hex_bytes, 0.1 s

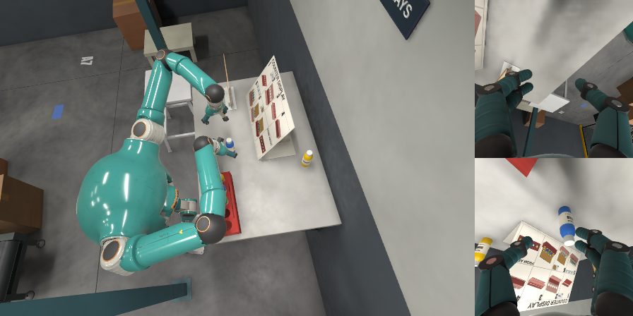R -123 956 509, 25 89 39, -83 0 55, 67, tips 0 -43 145, 12 41 147, -12 42 147. L -185 936 675, -18 96 23, -77 0 -64, 67, tips 0 43 145, 12 -41 146, -12 -41 147. Base. Camera 1928, -7 90 44, 100 8 0

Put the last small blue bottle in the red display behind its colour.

76087985E7908007247628008008008008008008008008007F87FD7F780080080076F800800800800800800800800800800800800
